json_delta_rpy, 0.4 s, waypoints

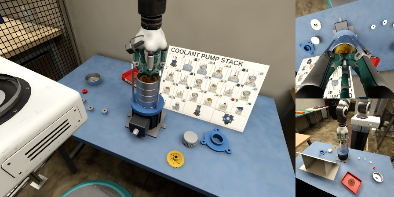R 460 -89 277, 0 0 -100, 86 50 0, 12, tips 0 -15 146, 14 -5 146, 8 11 147, -8 11 147, -14 -5 147. Base. Camera 34 -304 584, 66 33 -68, 48 -88 3

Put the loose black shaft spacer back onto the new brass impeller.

{"arm": {"position": {"x": -0.4, "y": 0.0, "z": -13.0}, "rotation": {"roll": 0.0, "pitch": -0.1, "yaw": 0.0}, "grip": 0.00, "thumb": {"thumb_x": 0.0, "thumb_y": 11.1, "thumb_z": -6.2}, "index": {"index_x": -13.9, "index_y": 3.9, "index_z": -8.0}, "middle": {"middle_x": -10.9, "middle_y": -12.2, "middle_z": -9.1}, "ring": {"ring_x": 10.3, "ring_y": -10.8, "ring_z": -8.5}, "little": {"little_x": 15.9, "little_y": 2.1, "little_z": -8.9}}, "base": {"forward": -0.1, "left": -0.2, "turn_left": 0.0}}
